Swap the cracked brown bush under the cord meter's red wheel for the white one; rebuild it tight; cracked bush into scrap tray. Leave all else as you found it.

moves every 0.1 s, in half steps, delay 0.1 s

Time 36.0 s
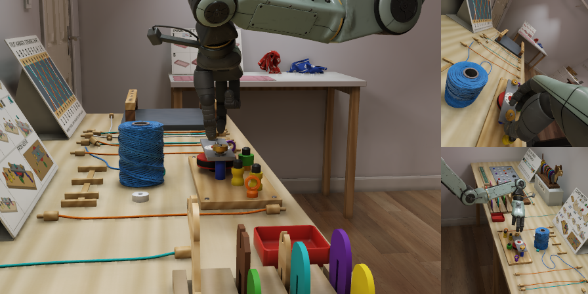C512 R494550519503600502513498599037t519528649i531584650m508584650r486548580e572494521

R514518515499508504500
R512522513499510502500
R507522510498510501500
R504524505500510500500
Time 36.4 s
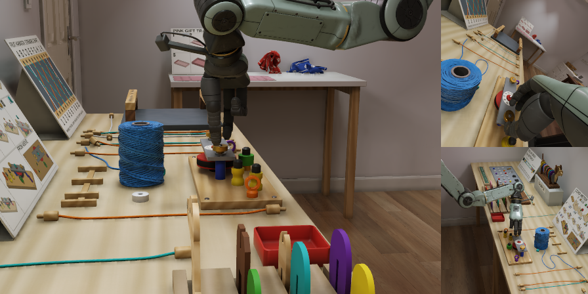C512 R497554523501600501518499598037t519528649i531584650m508584650r486548580e575497523

R501520502500508500500
R500516500500506500500
R500512500500504500500
R500510500500502500500
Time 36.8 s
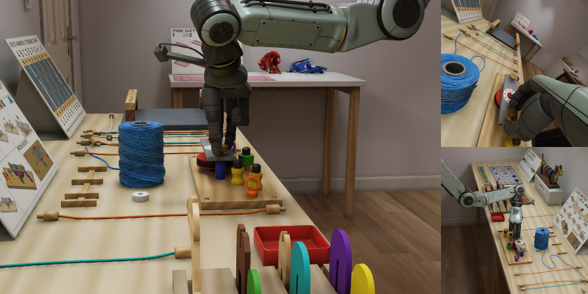C512 R497559523501600500524500597037t519528649i531584650m508584650r486548580e574496523

R500506500500502500500
hold
hold
Rt500505500i500496500m500496500
Rt500506500i500495500m500494500
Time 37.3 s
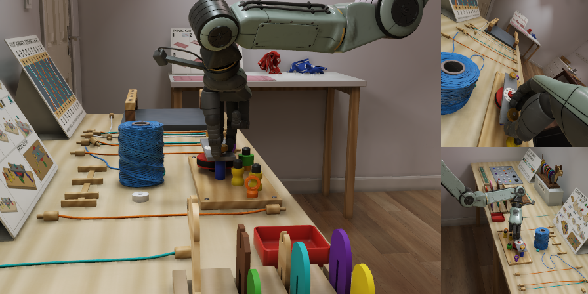C512 R497560523501600501526499597037t519528649i531584650m508584650r486548580e573496523

Rt500506500i500495500
Rt500506500i500494500m500494500
Rt500501500i500494500m500494500
Ri500494500m500494500
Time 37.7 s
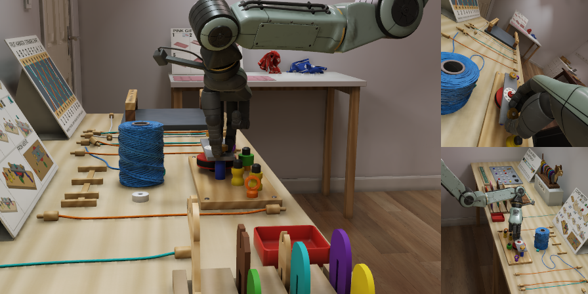C512 R497560523501600501526499597026t519533649i531579650m508578650r486548580e573496523

Ri500494499m500499499
Rt500503499i500499499m500498499
Rt501519495i499493498m500492497r500500498
Rt503534488i497486495m499484493r500500496
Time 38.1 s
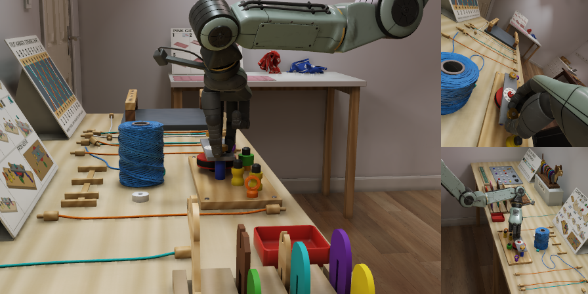C512 R497560524501600501526499597023t519533649i531574650m508575650r486548580e573496523

Rt504539485i497482494m499482492
Rt504536486r500500496
Rt503531488i497485494m499485493r500500497
Rt503530489i497486495r500500497
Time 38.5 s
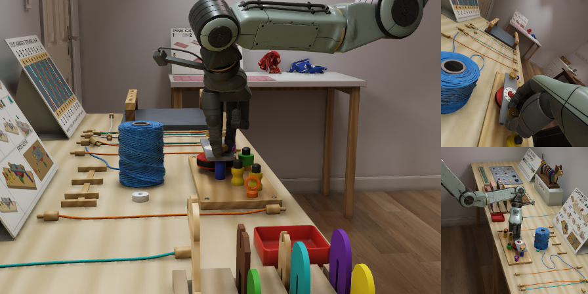C512 R497560523501600501526499597018t520536649i531573650m508574650r486549576e573496523

Rr500501497
Rt504534486i497484494m500484492r500501497
Rt505538484i497481493m500482492r500501497
R501502502500494500500t504531488i497485495m500485494r500501497
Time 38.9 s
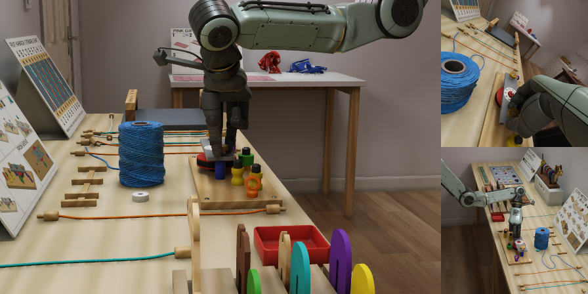C512 R497560523501600501526499597018t519536649i531573650m507573649r486549572e573496523

R501502502500484500500t504534487i497483494m500484493r500501497
R501502502498470501500t504538484i497482493m500483492
R501502502498458501500t504542481i497479492m500481491r500501498
R500502500500444500500r500501499
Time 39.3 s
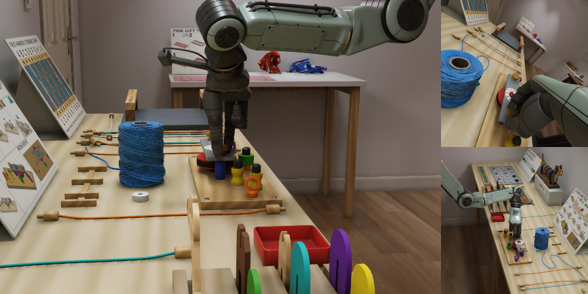C512 R497560523501600501517499599018t520536649i531573650m507573650r486550569e577499524

R498502501500428500500
R498502501500420500500m498481490
R498502501501418502500
R498502501499418502500
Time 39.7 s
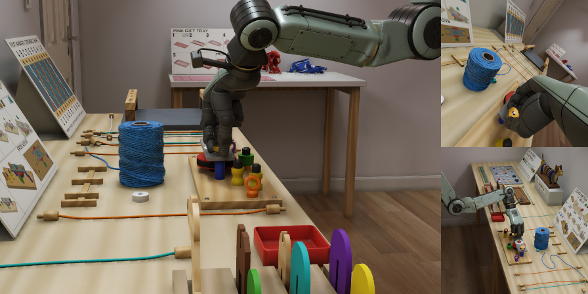C512 R498560523501600501470500595017t520537649i533572650m509573650r486551567e592507529

R501502502498422501500
R499502502500428500500
R499502502501432502500
R499502502499436502500
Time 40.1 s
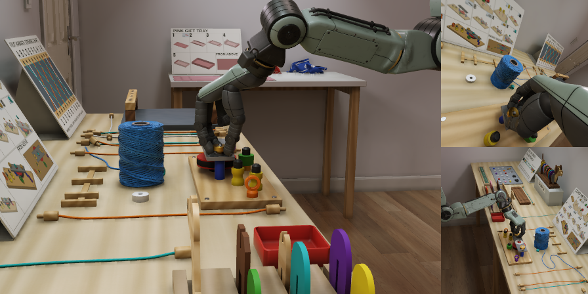C512 R497560523501600501417500556016t520537648i532572649m506572649r486551567e605512536

R499502502498438501500
R498502501500440500500
R498502501500444500500
R498502501498444501500
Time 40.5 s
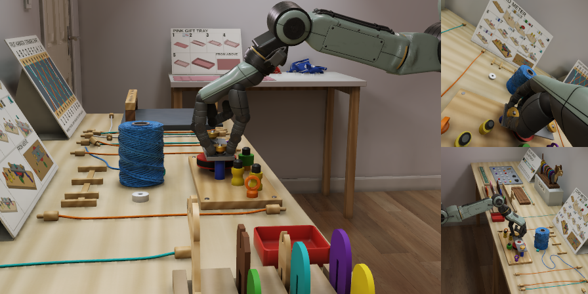C512 R497560523500600501401500517016t520537648i533572650m506572649r486551567e611513541

R498502501498442501500
R496502501500442500500t503540481i495479491m501482491
R498502501500442500500
R498502501500440500500
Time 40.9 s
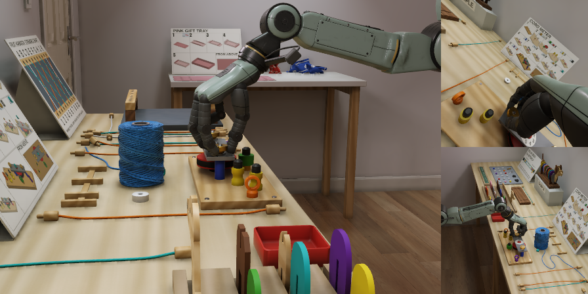C512 R497560523500600501405500469016t520537648i533572650m506572649r486551567e609513543

R498502499500438500500
R498502499499434498500
R498502501499430498500
R498502499499426498500
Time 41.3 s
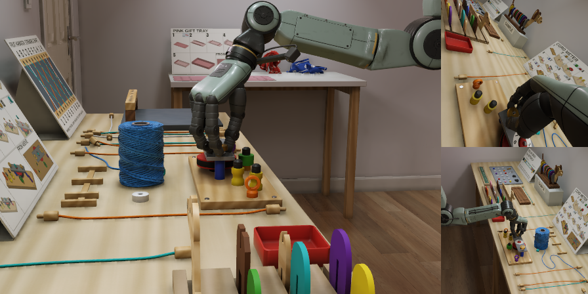C512 R497560523499600501430500428016t520537648i533572649m507573649r486551567e600511545

R498502499499422498500
R499502498499418498500
R499502498500416500500
R499502498499416498500
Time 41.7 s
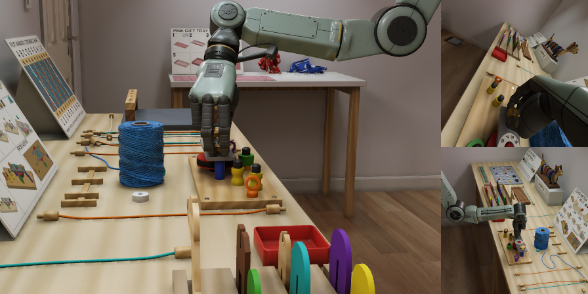C512 R497560523499600500482500402016t520537648i533572649m507573649r486551567e583504548

R499502498499426498500
R499502498499440498500
R499502498502456499500
R499502498502470499500
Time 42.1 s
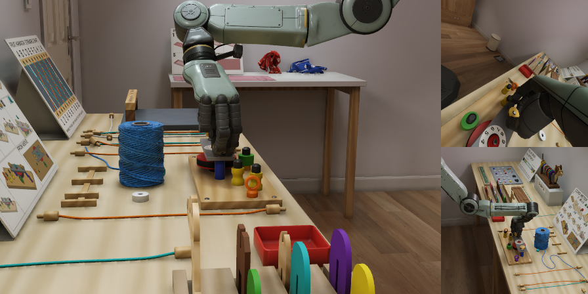C512 R497560523499600499537499407016t520537648i533572649m507572649r486551567e566493547

R499502498502484499500
hold
hold
Rt502524492i496488496m500490496
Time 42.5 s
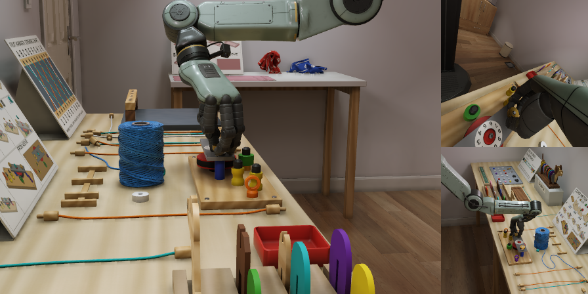C512 R497560523500600500550500413016t520537648i533572649m507573649r486551567e562490546

Rt500502500i500499500m500499500
R500502500t500499500i500501500m500501500
R500502500500500500500
Rt500500499i500501499
R500502500i500501500m500501500
Rt500497500i500504500m500504500
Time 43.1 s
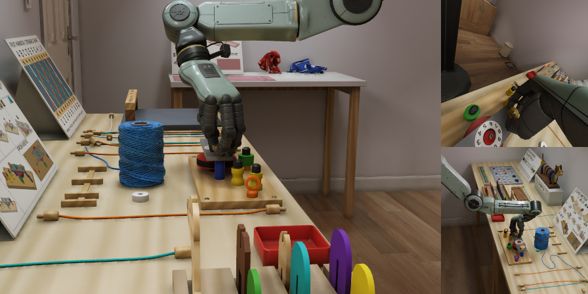C512 R497560523500600499550500413021t520534648i533574649m507574649r486551567e562490546

Rt500493500i500509500m501510500r500498505
Rt500492500i499511500m501511500r500499506
Rt500492501i498510501m501506501r500499506
Ri497504501m500501501r500499507
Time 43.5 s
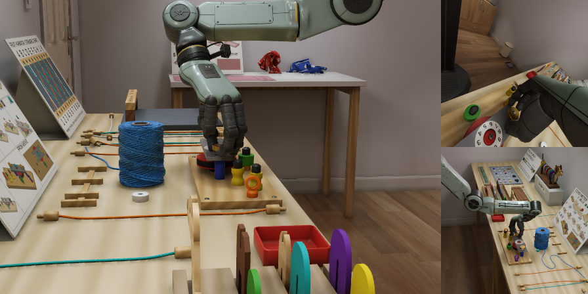C512 R497560523500600500550500413037t520529648i533584649m508585649r486550572e562490546

Ri498500500r500499506
Ri499497500m500499500r500499505
Rt500499501
R500502500500506500500
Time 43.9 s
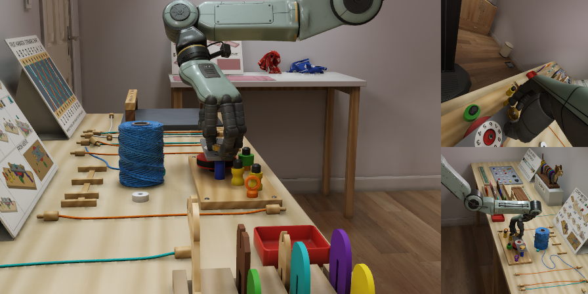C512 R497560523500600500550500413040t519526649i530585650m508584650r486549579e562490545

R500502500500518500500t500501500
R501502502498534499500
R501502502498550499500
R501504502500564500500t501501500
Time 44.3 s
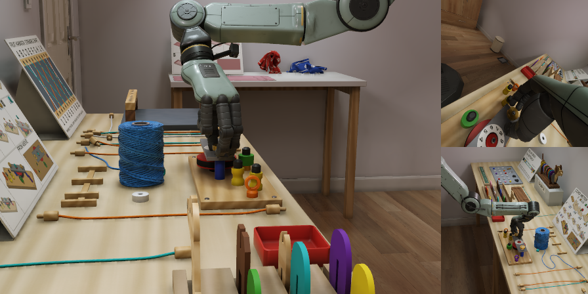C512 R497560523500600500533500405038t519527649i530584650m508584650r486549579e566493547

R502504501500576500500t501501500
R504502499498584501500t501501500
R502502499498584501500
R502502499501582502500t501501500
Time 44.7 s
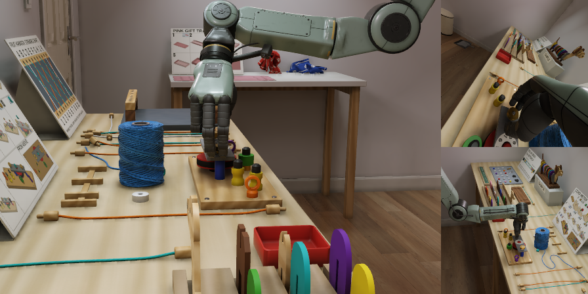C512 R497560523500600500475500403038t519528649i530584650m508585650r486549579e582504548

R500502500501578502500t501501500
R501502502499572502500m500495499
R501502502501568502500t501501500m500494498
R502502501500564500500m500494498
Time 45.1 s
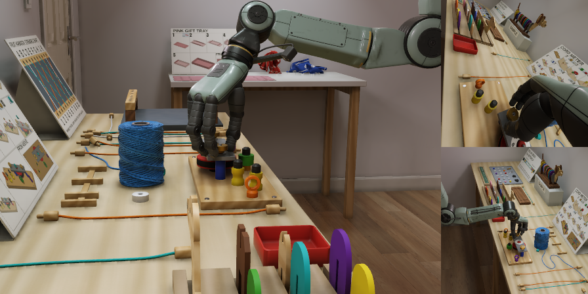C512 R497560523500600500431500428038t519528649i530584650m508587651r486549579e599511545

R502502499501560502500
R502502499501558502500
R501500502501558502500m500501500
R499500504502556501500m500502501
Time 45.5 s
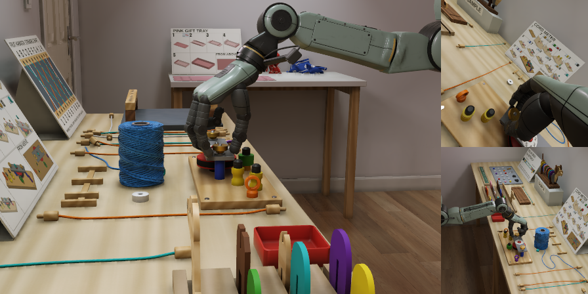C512 R497560523500600500406500467035t520529649i531585650m508581649r486549579e609513543

R498500507502556501500
R499500502500558500500t499500500m500502501
R500500500500558500500
R499500498502558499500
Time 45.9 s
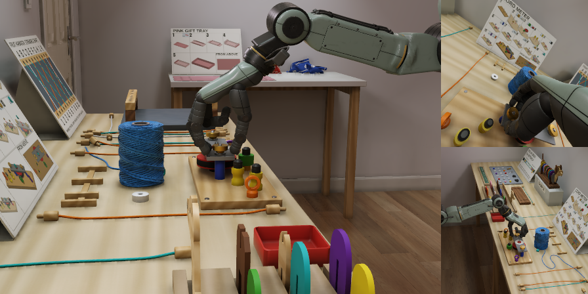C512 R497560524500600500401500516036t520529649i530584650m508583650r486549579e612513541

R499502498502560499500
R500502500502562499500
R500502500501566498500
R498502501499570498500
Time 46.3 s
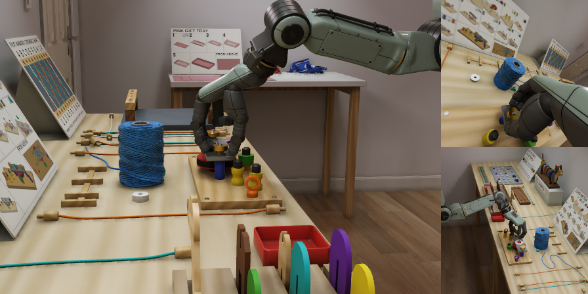C512 R497560524500600500420499560036t519529649i530584650m508584650r486549579e607512537

R498502499500574500500
R499502498501580498500
R502502499501584496500
R500502500499580498500
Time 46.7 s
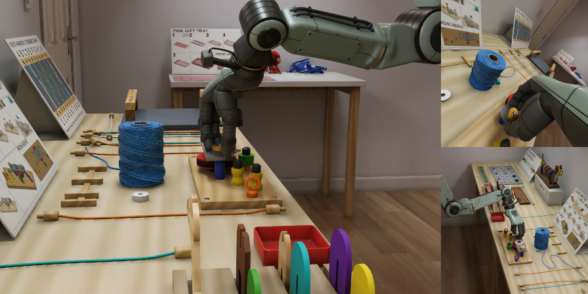C512 R497560523499600501467499594036t519529649i530583650m508584650r486549579e593508530

R500502500499572498500m500499500
R502502499499558496500
R502502499499542496500
R500502500499528498500i501500500
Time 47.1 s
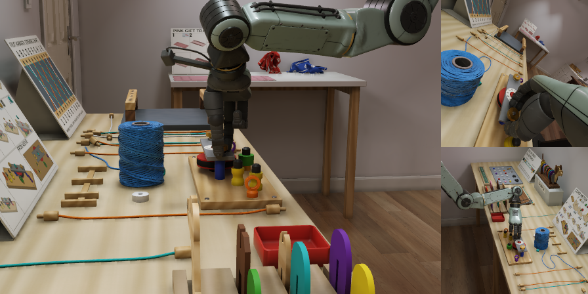C512 R497560523500600501517499599036t519529649i530583650m508583650r486549579e578499524

Ri501501500
hold
Rm500501500
hold
Rt500504500i500498500m500497500
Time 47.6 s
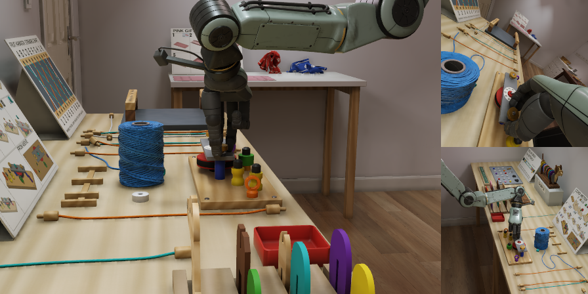C512 R497560523501600501525499597036t519529649i531583650m508583650r486549579e574496523

Rt500507500i499494500m500493500
Rt500505500i499490500m500490500
Rt500505500i500495500m500495500
Rt500499500i500495500m500496500
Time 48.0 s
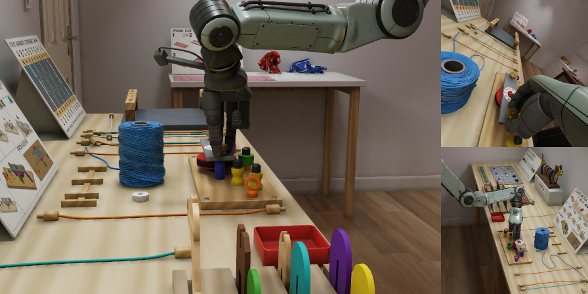C512 R497560523501600501525499597024t519533649i531577650m508576650r486549579e574496523

Rt501505499i500499500m500498499
Rt502515496i499494498m499493497r500500497
Rt503526492i498490496m499489495
Rt503528491i498488496m499488495r500500496
Rt503527491i498487496m500488495r500500497
Rr500500497
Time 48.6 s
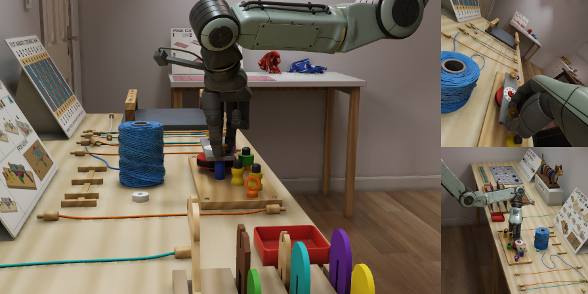C512 R497560523501600501525499597019t519536648i531575649m508574649r487549576e574496523

R501502502500502500500r500500497
Rt502526491r500501497
hold
R500502500500494500500r500501497
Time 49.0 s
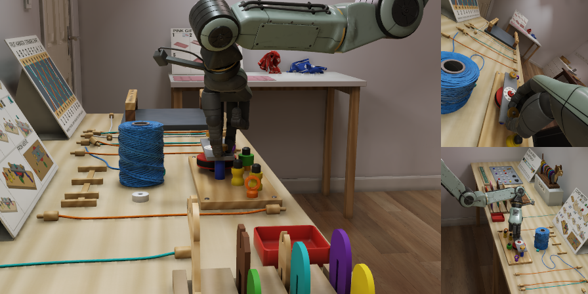C512 R497560523501600501526499597019t519536648i531574649m508574649r487549572e573496523

R500502500498484501500
R500502500498472501500r500501497
R501502502500458500500
R500502500500444500500
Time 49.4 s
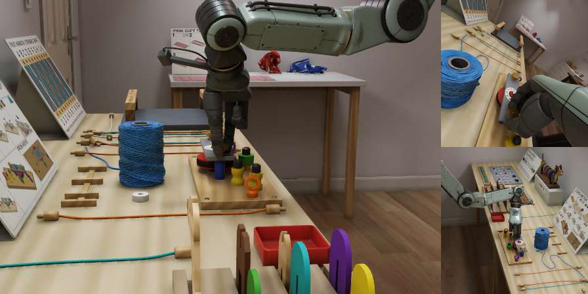C512 R498560523500600500514500599019t519536648i531575649m508574649r486550569e577498524

R500502500500428500500r500501499
R500502500500416500500
R500502500500414500500
R500502500499418502500
